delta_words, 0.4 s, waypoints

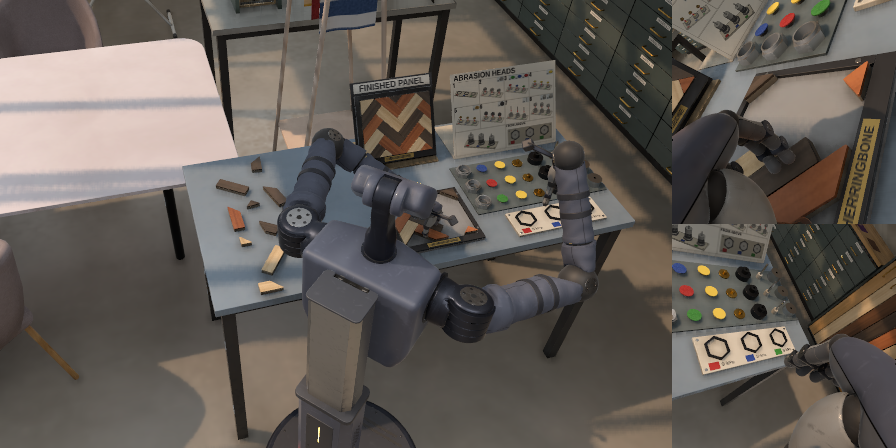R 637 1170 1288, 0 100 0, 52 0 85, 96, tips 15 -12 123, 21 106 124, 4 106 125, -13 107 122, -28 104 102. L 367 1483 1433, 3 100 6, -48 7 -88, 48, tips 15 -15 124, 24 -78 125, 7 -78 125, -10 -42 64, -21 -39 58. Base. Camera 1530, 3 72 69, 100 -5 0

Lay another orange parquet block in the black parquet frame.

R right 0t500500500 L left 145 up 12 away 11 tipnear 3 cw 11 tipleft 2 open 1t500501500i500500500r500501501l501500501 B500500500
